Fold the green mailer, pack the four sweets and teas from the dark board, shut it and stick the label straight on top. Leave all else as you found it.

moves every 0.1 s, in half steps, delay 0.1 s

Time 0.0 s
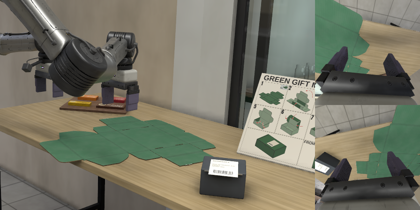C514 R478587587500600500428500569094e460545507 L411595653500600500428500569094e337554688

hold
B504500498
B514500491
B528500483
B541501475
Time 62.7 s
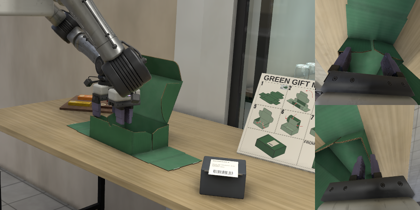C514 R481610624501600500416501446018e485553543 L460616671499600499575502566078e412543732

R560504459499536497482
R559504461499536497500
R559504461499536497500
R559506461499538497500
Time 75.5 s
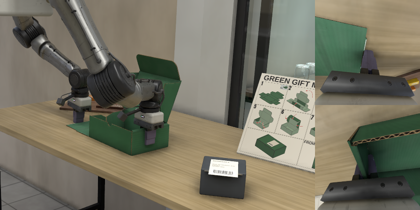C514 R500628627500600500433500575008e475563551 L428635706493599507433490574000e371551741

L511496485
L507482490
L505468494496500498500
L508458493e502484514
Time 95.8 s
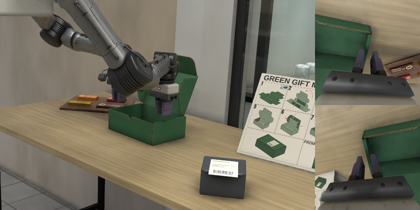C514 R512607650501600500431500573020e486560573 L470607696500600500431500573020e400547735

hold
L501502498
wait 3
L500504500
hold
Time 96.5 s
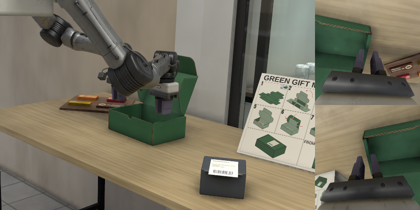C514 R512607650501600500431500573020e486559573 L470607695500600500431500573020e400547736

hold
hold
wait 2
Re503508499 L500500500e503506503
Re505514498 Le502512505
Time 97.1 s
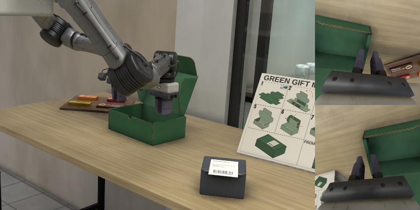C514 R512607650501600500431500573020e486559573 L470607695500600500431500573020e400547735

R502500501e507518499 L500500500e501514507
Re506518501 Le501514507
R500500500e507522499 Le503518508
Re507526499 Le503522508
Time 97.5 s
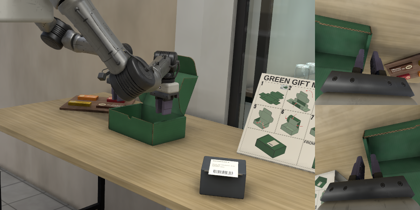C514 R513607650501600500431500573020e488563573 L470607695500600500431500573020e400550737

Re509528500 L500500500e503524508
Re509528500 Le503524508
Re510530502 Le505526509
Re510532502 Le505526509
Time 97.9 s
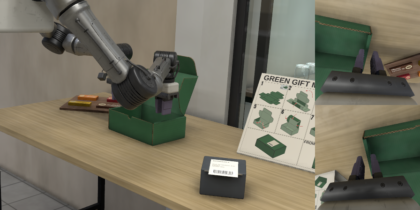C514 R512607650501600500431500573020e489569572 L470607695500600500431500573020e401555739

Re510532502 Le505526509
Re510530502 Le505526509
Re511530505 Le507526508
Re511532505 Le507526508
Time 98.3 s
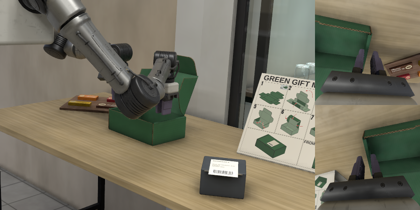C514 R512607650501600500431500573020e492576573 L470607695500600500431500573020e402561741

Re511532505 Le507528508
Re510532507 Le507528508
Re510532507 Le507526508
Re510530507 Le508526506
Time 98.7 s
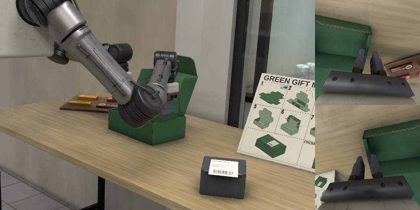C514 R512607650501600500431500573020e494583574 L470607695500600500431500573020e403567743

Re509530509 Le508526506
Re509528509 Le508524506
R500502500e510522507 L500502500e506520505
Re512514503 Le505516502
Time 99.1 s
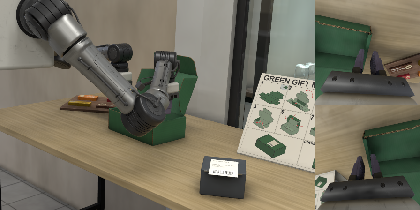C514 R512607650501600500431500573020e496589575 L470607695500600500431500573020e405572744

Re511506501 Le504512502
Re510502498 Le504510502
hold
hold
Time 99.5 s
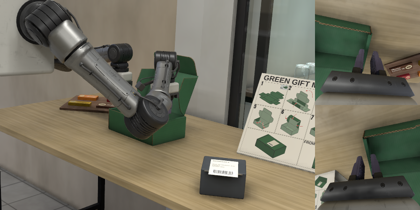C514 R513607650501600500431500573020e499591576 L470607695500600500431500573020e406575744

L500502500
hold
R500502500
hold
R500502500500500500526
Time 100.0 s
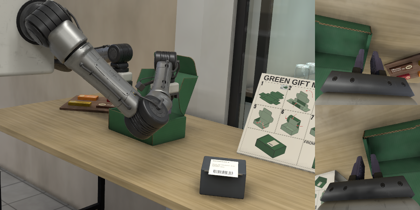C514 R512607650501600500431500573020e499591576 L470608695500600500431500573020e406575744

R501500498500494500500e512490492 L494502517500506500500
R505498494500484500500e525476483 L486504540500514500500
R509494491500474500500e534460474 L477504569500524500500
R510492487500468500500e538448469 L471506592500534500540
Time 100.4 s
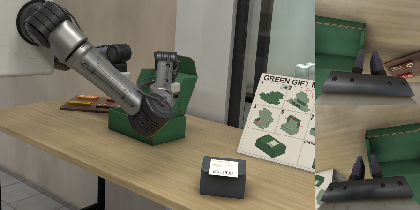C514 R513607649501600500426501567022e501589574 L468608701500600500437500578020e403575747

R511492485500464500500e536444468 L467508601500536500540
R511492485499462502500e536442470 L464508602500536500540
R511492485499462502500e532444473 L464508602500538500540
R512492483500464500500e519460478 L467508601500538500540
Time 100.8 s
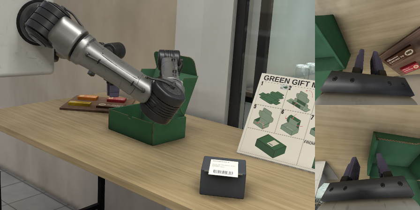C514 R516605646500600500410501544046e509577567 L460610723500600500461500592024e388568756

R511492485500464500500 L467508601500538500540
R511494485499462502500 L464508602500538500540
R511494485499462502500 L464510602500538500537
R512492483500464500500 L468508600500536500500
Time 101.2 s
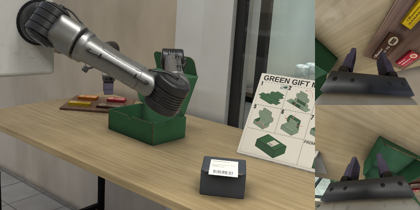C514 R518604643500600499401500516046e512570563 L453611746500600499489501599060e374561762

R512492483500464500500 L473506584502530501500
R511492485500464500500 L479504561502524501500
R511492485500462500500 L489504534500514500500
R511492485500462500500
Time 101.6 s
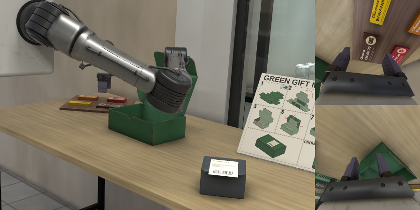C514 R520602640500600500400500492046e513567559 L448613761500600500508500600084e367558763

R514492484500464500500
R514494484500464500500
R511494485500464500500
R511492485500464500500
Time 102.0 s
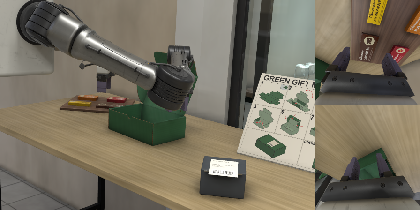C514 R523600637500600500407500464046e514564556 L448613763500600499510501599084e367557764

R511492485500462500500
R511492485500462500500 L500500500
R510494487500470500500
R507496490500478500500
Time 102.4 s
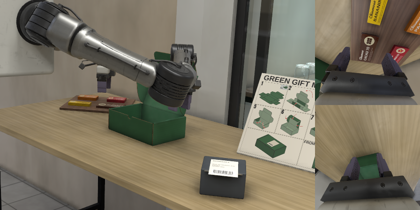C514 R525599633500600500421500439046e514561553 L448613763500600500510500599084e367557764

R504498495500488500500
R501500498500496500500
R500500500
hold
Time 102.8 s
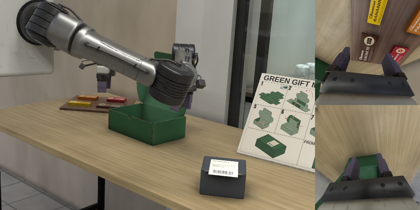C514 R526598632500600500428500431046e514560552 L448613763500600500510500599084e367557764

hold
hold
hold
R500498500
L500498500
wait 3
L497530501500502500500
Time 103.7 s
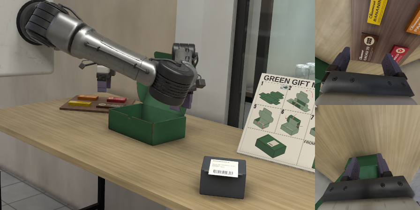C514 R526598632500600500428500431046e514560552 L448613763500600500510500599084e367557764

L497560503500506500500
L497572501
L499568502500504500500
L501554503
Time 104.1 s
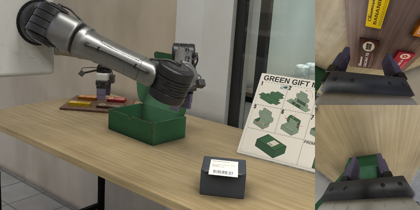C514 R526598632500600500428500431046e514560552 L447623763500600499513501599084e367561762

L499536502
L500518500
hold
hold
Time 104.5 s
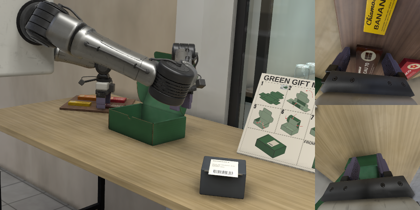C514 R526598632500600500428500431046e514560552 L447632764500600499514501599084e368565761

L500498500500500500495
hold
L500500500
L500500500500500500495
hold
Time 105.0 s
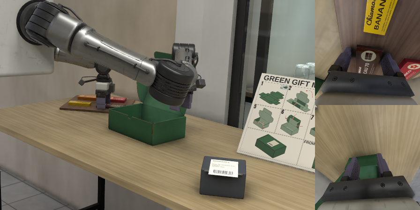C514 R526598632500600500428500431046e514560552 L447631764500600499514501599079e368565761

L500500500500500500495
hold
L500500500500500500495
hold
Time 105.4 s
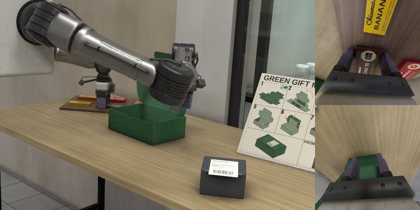C514 R526598632500600500428500431046e514560552 L447631764500600499514501599070e368565761

L500500500500500500495
hold
L500500500500500500495
hold
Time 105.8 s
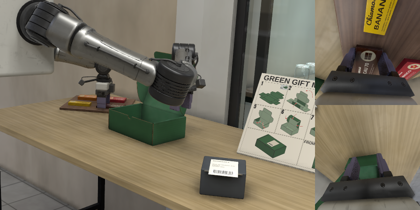C514 R526598632500600500428500431046e514560552 L447631764500600499514501599060e368565761

L500500500500500500495
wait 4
L500476500e497484507
L500450500500498500500e492472512
L501422503501494498500
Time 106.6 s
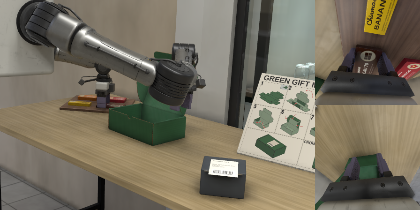C514 R526598632500600500428500431046e514560552 L447631764499600499514501599057e368564761

L502408496500488500500
L502414472500480500500
L502434444500474500500
L500462419499474502500
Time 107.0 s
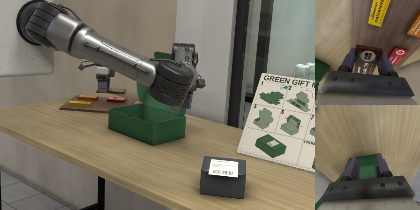C514 R526598632500600500428500431046e514560552 L447614763500600500507500600057e366557764

L502486404499476502500
L503500398498478499500
L503504396498478499500
L501506397500478500500
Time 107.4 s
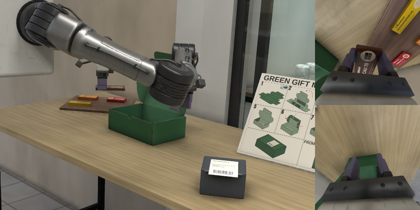C514 R526598632500600500428500431046e514560552 L447607742500600500486500599057e368559763

L502504400500478500500e539526487
L503504398498478499500e545528483
L504504399498478499500e549534479
L511504399499478502500
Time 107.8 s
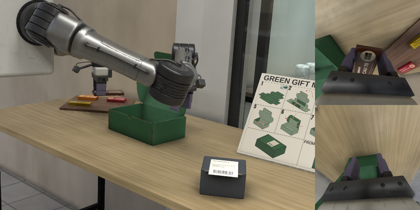C514 R526598632500600500428500431046e514560552 L447608722500600500471500596057e377565760

L521502402500478500500
L540500408500476500500
L555498417498476499500e592518458
L570498429498476499500e597498461
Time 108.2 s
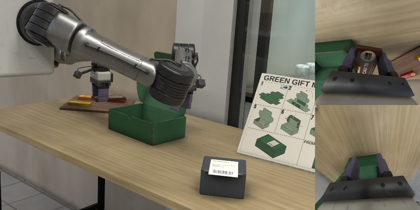C514 R526598632500600500428500431046e514560552 L452608698500600500453500588057e392574752

L580496440500478500500e593496455
L584496442500478500500e592488452
L580496444501478498500e584480455
L566496457499484497500e564484461
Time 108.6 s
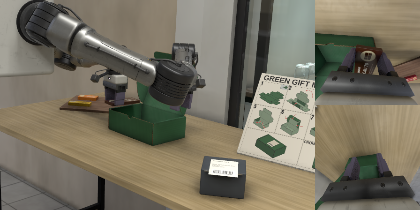C514 R526598632500600500428500431046e514560552 L469608683499600500438500579057e413573742

L546496472498490499500
L521498488500494500500
hold
L500500500
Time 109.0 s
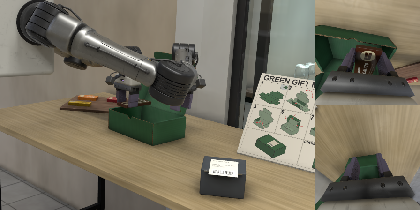C514 R526598632500600500428500431046e514560552 L479607676499600500431500573057e423571735

hold
L503500503
L510508511
L516518518
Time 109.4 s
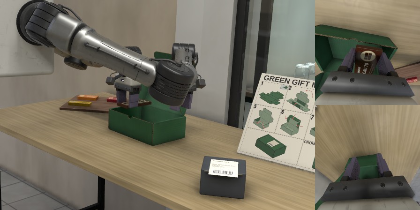C514 R526598632500600500428500431046e514560552 L479607676500600500431500573057e423571735

L518534519
L517550516
L509560509
L503564503
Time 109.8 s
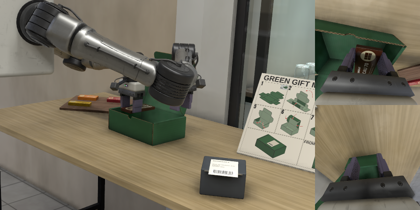C514 R526598632500600500428500431046e514560552 L483615680499600500431500572057e422573734

L500566500
L500564500
L500550500
L500532500501500498512
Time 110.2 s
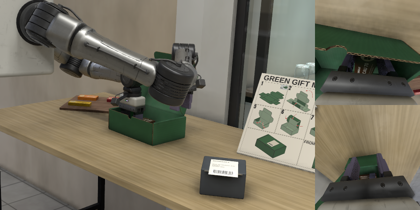C514 R526598632500600500428500431046e514560552 L483627680499600500431500573057e420579732

L502516501
hold
hold
hold
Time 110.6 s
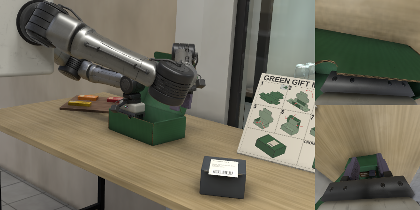C514 R526598632500600500428500431046e514560552 L483634680500600500431500573063e419581731

hold
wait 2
L498452499e507476514
L495406498e513458524
L494388499500502500500
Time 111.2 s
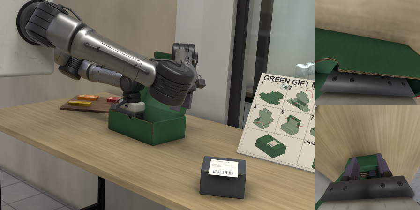C514 R526598632500600500428500431046e514560552 L483630680500600500431500572069e420579732

L488396503
L462426525499508502500
L437458552499516502500
L422486570500520500500
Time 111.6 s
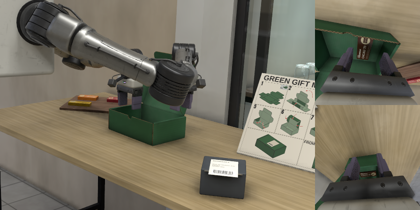C514 R526598632500600500428500431046e514560552 L479609682500600500433500574069e420571738

L419502575500522500515
L421508576499522502500e406478561
L429508580499522502500
L449508593502522501500
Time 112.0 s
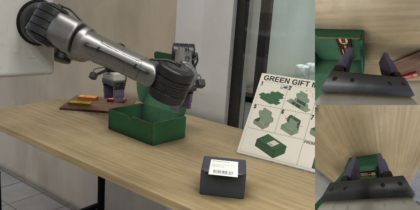C514 R526598632500600500428500431046e514560552 L464608696501600499444501583069e401567752

L471506603502522501500
L489506607500522500500
L497506608500522500500
L498504611500522500500
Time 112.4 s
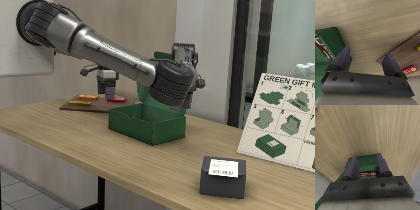C514 R526598632500600500428500431046e514560552 L455609717500600500459500591084e384561760

L499504609500522500500
L499504609502522501500
L497506608502522501500
L497506608500520500500e483478508
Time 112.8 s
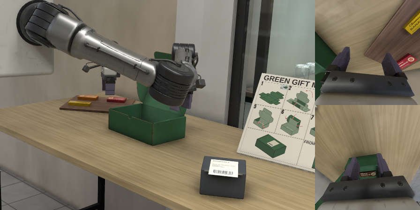C514 R526598632500600500428500431046e514560552 L455611744500600500477500597084e376557763

L497504608500520500500
L499504609501522498500
L499506607503522499500
L499504607503522499500
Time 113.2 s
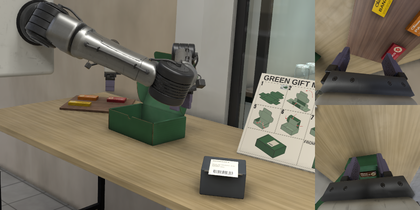C514 R526598632500600500428500431046e514560552 L454612768500600499493501600084e373553765

L499504603500522500500
L499504583500516500500
L498504556502510501500
L501502527502506501500
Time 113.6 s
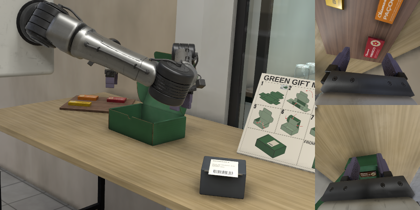C514 R526598632500600500428500431046e514560552 L454613790500600499508501600084e378553764

hold
hold
hold
L501530503501502498500
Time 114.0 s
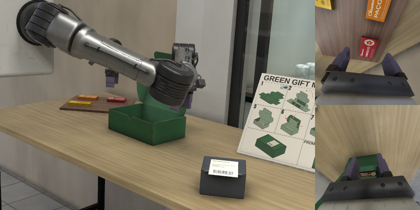C514 R526598632500600500428500431046e514560552 L454613793499600500511500599084e379553764

L500560504
L499570502500502500500
L501566503500502500500e520522489
L501552503
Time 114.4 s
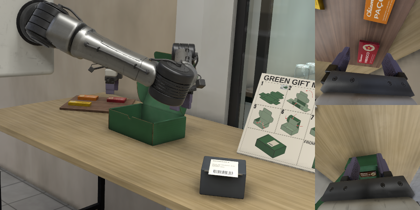C514 R526598632500600500428500431046e514560552 L454623794500600500512500599084e381557762

L499534502
L498518499
hold
hold
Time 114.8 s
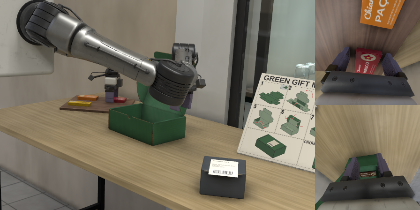C514 R526598632500600500428500431046e514560552 L454631794500600500512500599084e384560761

L502500501500500500495
hold
L500500500
hold
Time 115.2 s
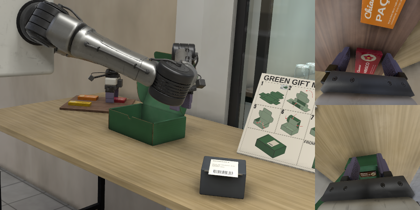C514 R526598632500600500428500431046e514560552 L454632794500600500513500599084e384560761

hold
L500500500500500500495
hold
L500500500500500500495
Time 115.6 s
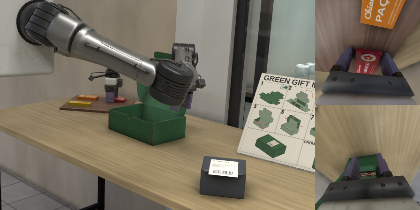C514 R526598632500600500428500431046e514560552 L454632794500600500513500599074e384560761

hold
L500500500500500500495
hold
L500500500500500500495
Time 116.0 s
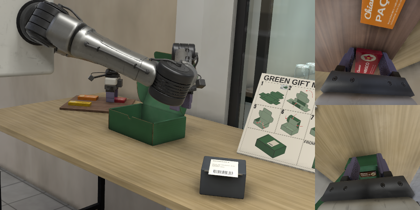C514 R526598632500600500428500431046e514560552 L454632794500600500513500599064e384560761

hold
L500500500500500500495
hold
L500500500500500500495
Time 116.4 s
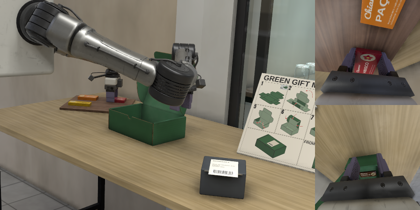C514 R526598632500600500428500431046e514560552 L454632794500600500513500599057e384560761

hold
L500500500500500500495
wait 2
L500474500
L500444500
L499416502500496500500
L500404496499490502500
